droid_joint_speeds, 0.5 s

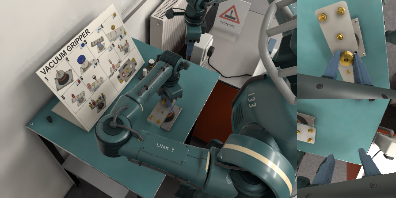R joints 106 45 -94 111 -77 93 -149, 416 -170 203, 1 0 -100, 57 -82 0, 50. L joints 92 21 -95 109 90 -86 154, 378 25 102, -1 0 -100, -92 40 1, 27. Torso joints 372. Base. Camera 121 498 892, 33 -46 -82, -81 -59 1

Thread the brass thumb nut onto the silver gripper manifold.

[0.00, 0.00, 0.00, 0.00, 0.00, 0.00, 0.00, 0.55, -0.02, 0.00, 0.01, 0.00, -0.02, -0.02, -1.72, 0.80, 0.002, 0.000, 0.000, 0.000]
